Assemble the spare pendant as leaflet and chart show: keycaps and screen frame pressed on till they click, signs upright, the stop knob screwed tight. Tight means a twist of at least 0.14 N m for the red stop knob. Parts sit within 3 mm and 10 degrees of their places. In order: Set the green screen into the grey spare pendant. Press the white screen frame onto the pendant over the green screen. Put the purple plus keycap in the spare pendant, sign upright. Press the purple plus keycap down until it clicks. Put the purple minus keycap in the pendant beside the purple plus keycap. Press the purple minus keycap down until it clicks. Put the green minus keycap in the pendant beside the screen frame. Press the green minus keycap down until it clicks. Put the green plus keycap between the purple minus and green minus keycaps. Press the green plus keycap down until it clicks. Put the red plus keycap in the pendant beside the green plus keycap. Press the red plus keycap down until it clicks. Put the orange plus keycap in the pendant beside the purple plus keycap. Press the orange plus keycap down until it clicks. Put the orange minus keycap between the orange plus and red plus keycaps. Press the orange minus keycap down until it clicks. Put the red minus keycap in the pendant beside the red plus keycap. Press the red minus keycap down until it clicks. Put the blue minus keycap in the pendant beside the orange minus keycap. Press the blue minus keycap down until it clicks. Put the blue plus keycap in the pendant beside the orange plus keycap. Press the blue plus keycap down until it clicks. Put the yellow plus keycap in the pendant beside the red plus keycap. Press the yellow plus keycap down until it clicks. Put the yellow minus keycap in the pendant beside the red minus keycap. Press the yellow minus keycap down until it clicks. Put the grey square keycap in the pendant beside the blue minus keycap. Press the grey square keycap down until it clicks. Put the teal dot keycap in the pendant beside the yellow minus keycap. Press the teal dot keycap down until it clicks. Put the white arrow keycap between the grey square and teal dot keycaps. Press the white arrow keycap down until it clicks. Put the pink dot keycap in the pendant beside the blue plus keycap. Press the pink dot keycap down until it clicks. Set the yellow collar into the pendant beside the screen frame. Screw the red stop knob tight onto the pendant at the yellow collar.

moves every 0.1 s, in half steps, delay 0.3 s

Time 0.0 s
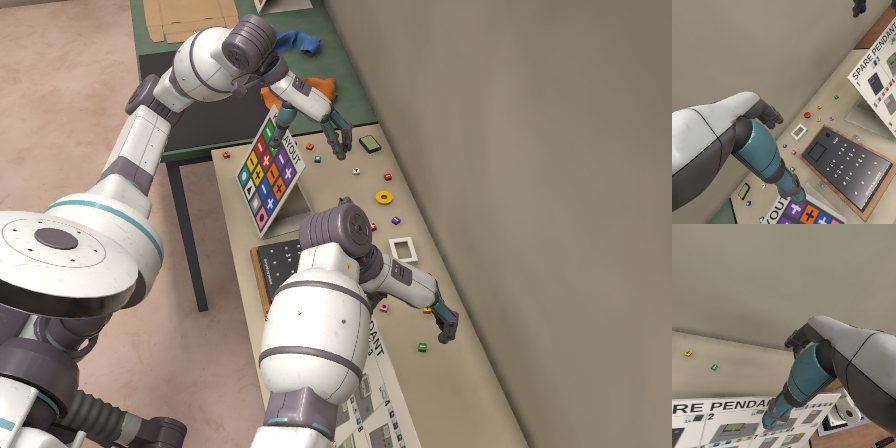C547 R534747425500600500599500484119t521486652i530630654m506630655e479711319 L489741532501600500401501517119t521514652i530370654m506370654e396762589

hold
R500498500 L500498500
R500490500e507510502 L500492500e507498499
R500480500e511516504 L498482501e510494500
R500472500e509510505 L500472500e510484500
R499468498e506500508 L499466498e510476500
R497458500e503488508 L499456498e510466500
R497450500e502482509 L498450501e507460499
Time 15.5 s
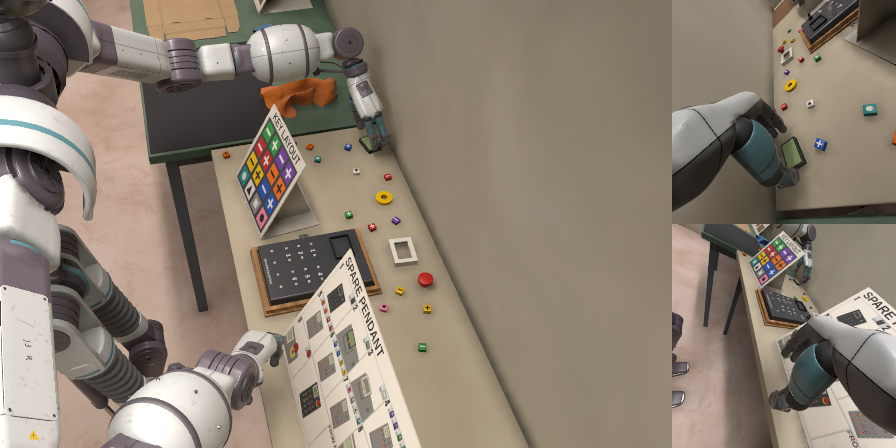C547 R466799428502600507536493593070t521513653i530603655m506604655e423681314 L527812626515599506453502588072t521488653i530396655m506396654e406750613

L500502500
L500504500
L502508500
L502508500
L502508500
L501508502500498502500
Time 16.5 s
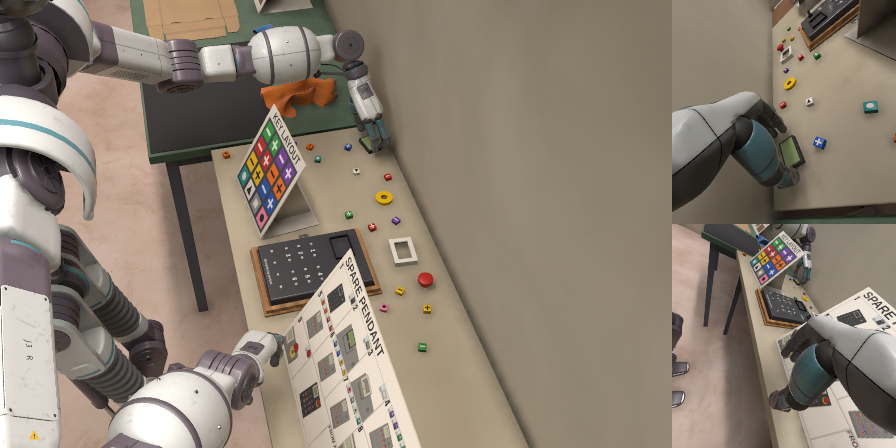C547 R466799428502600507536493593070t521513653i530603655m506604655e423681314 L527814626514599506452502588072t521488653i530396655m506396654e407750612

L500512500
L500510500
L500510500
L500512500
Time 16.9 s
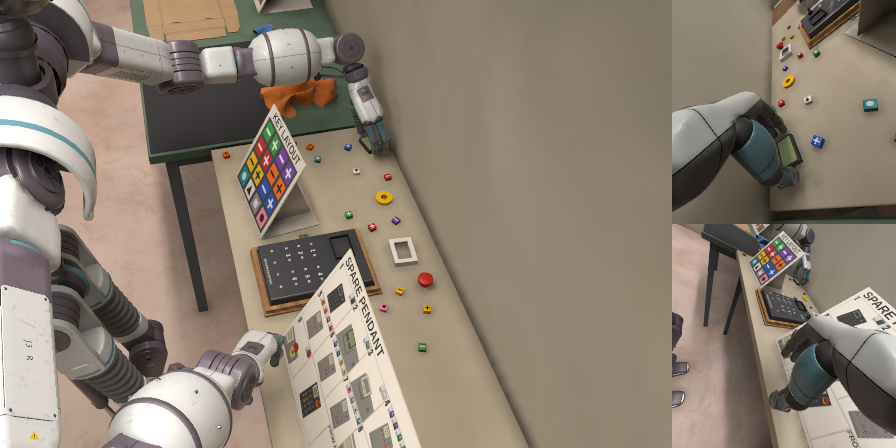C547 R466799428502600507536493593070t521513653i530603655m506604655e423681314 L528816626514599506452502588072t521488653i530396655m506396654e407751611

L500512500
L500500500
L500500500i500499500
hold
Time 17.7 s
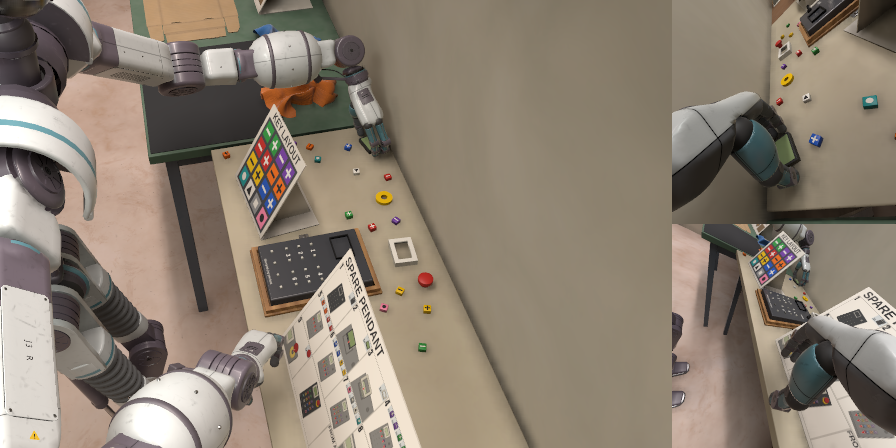C547 R466799428502600507536493593070t521513653i530603655m506604655e423681315 L528818626514599506452502588072t521488653i530396655m506396654e408751611

L500500500t500493500i500506500m500507500
Lt500490500i500509500m500510500
Lt500489500i500511500m500510500
Lt500497500i500505500m500505500
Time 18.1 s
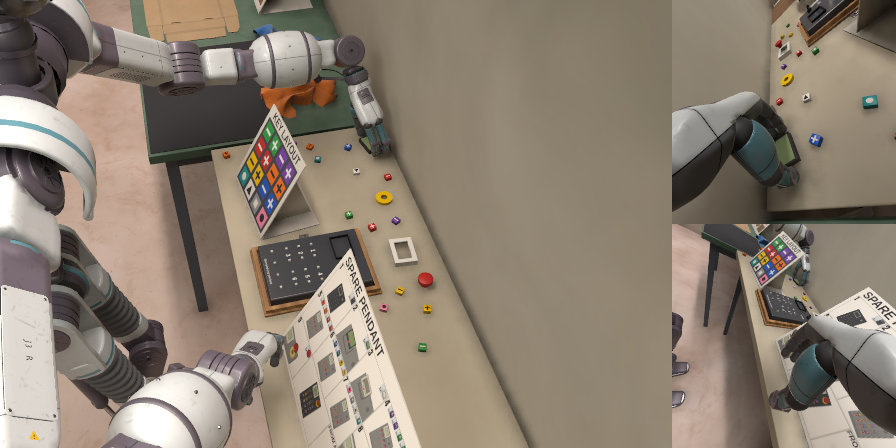C547 R466799428502600507536493593070t521513653i530603655m506604655e423681314 L528818626514599506452502588067t521486653i530398655m506399655e408751611

Lt500501500i500501500m500500499
Lt501495499i500503499m500501499
Lt501489499i500505499m500502499
Lt501488499i500507499m500503500
Lt501488499i500508499m500505500
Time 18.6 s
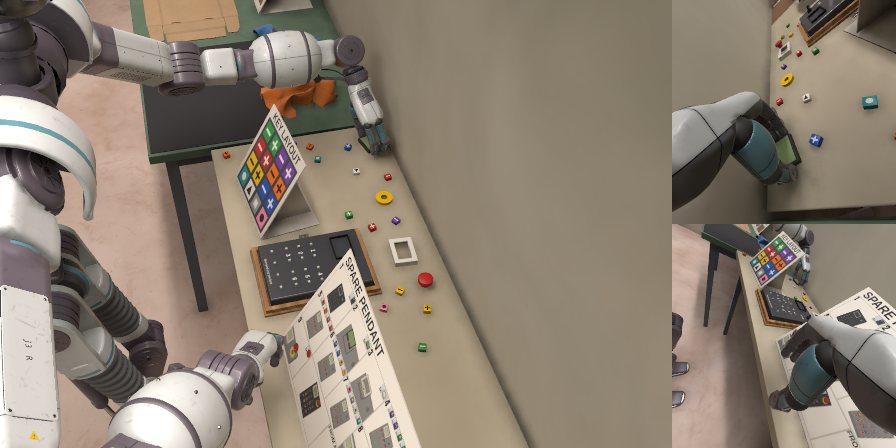C547 R466799428502600507536493593070t521513653i530603655m506604655e423681314 L527818626514599506452502588057t521482653i530404655m506405654e408751611

Lt501488499
Li500509499m500505499
hold
L500498500
L500492500
L500490500
hold
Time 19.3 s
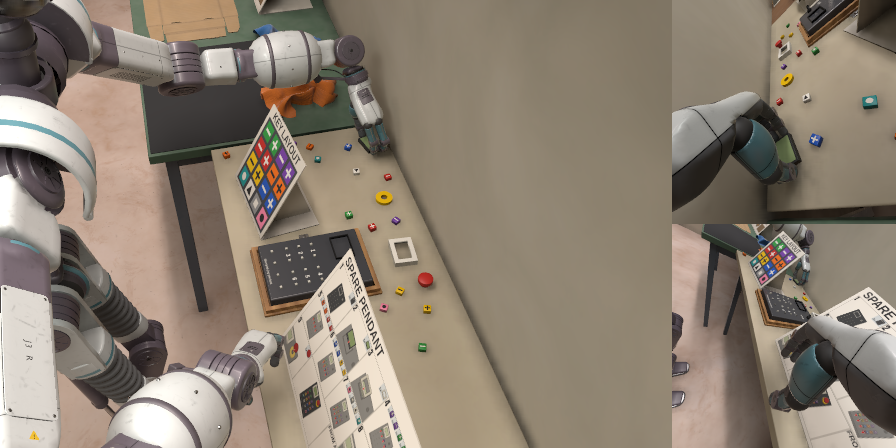C547 R466799428502600507536493593070t521513653i530603655m506604655e423681314 L528818626514599506452502588055t521481653i530405655m506406654e407751611

hold
hold
Le496494507
Le493480521
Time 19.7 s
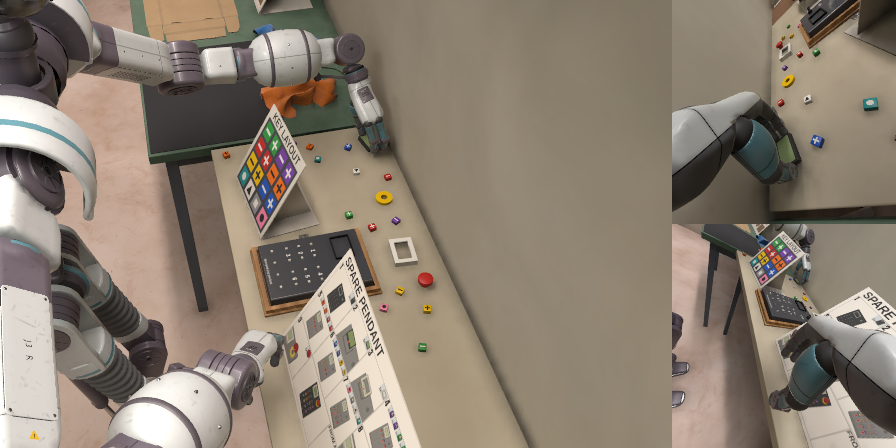C547 R466799428502600507536493593070t521513653i530603655m506604655e423681314 L527816626514599506452502588053t521480653i530405655m506408654e407751611

Lm500501500e492468533
Le491464535
Le494464533
Le496462532
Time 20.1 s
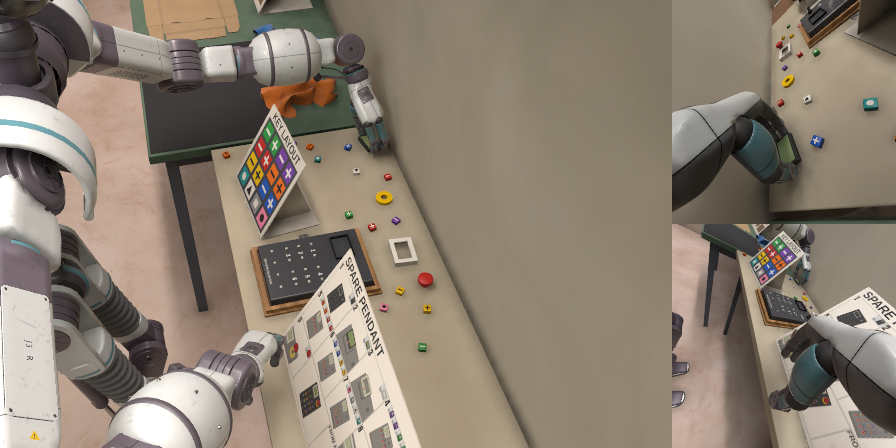C547 R466799428502600507536493593070t521513653i530603655m506604655e423681314 L528816626514599506452502588053t521480653i530405655m506409654e406748615

Le498460531
Le499460529
Le502460525
Le502460523
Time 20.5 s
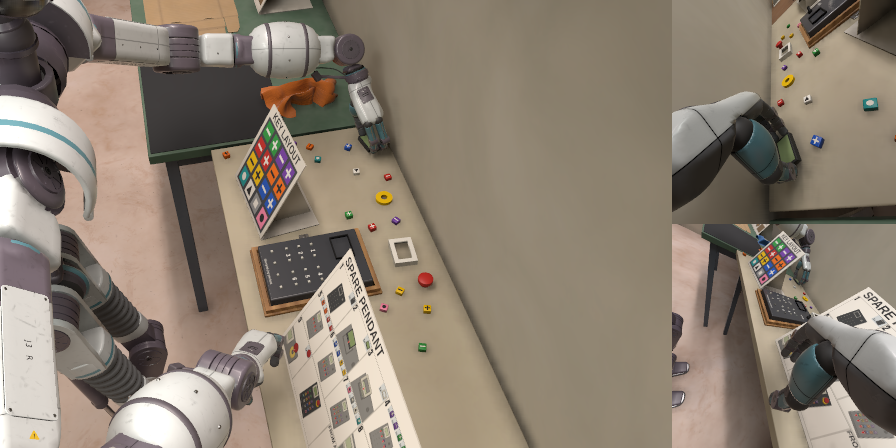C547 R466799428502600507536493593070t521513653i530603655m506604655e423681314 L528816626514599506452501588053t521480653i530405655m506409654e406740622

Le505462522
L500500500500500500500e505462520
Le505470514
hold
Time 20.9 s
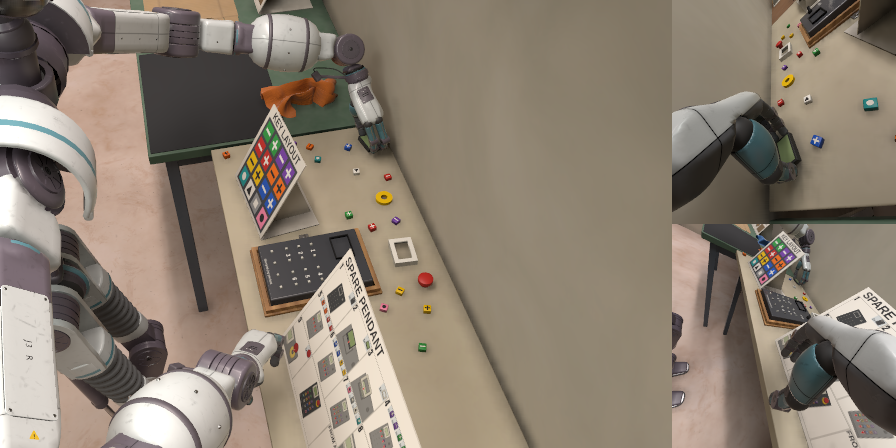C547 R466799428502600507536493593070t521513653i530603655m506604655e423681314 L528816626514599506452502588053t521480653i530405655m506409654e406732627

L498502500
hold
hold
hold
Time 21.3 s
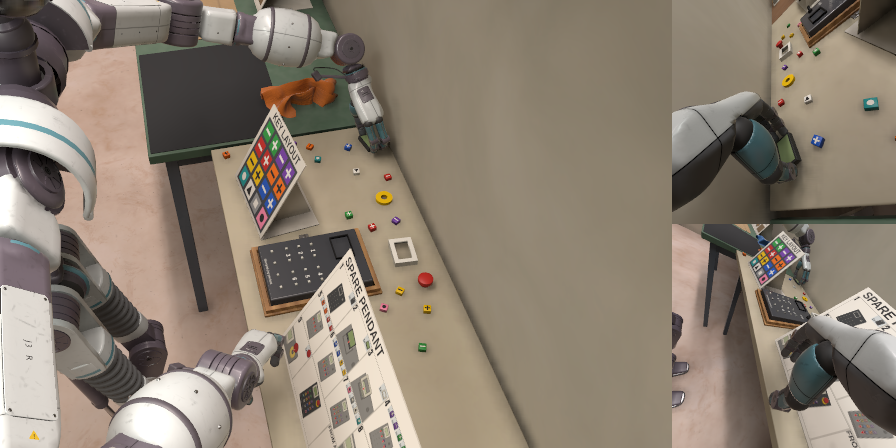C547 R466799428502600507536493593070t521513653i530603655m506604655e422681314 L528816626514599506452501587053t521480653i530405655m506409654e407728629

L500490500
L497478495500502500500
L487456478500510500500
L470446453500518500500
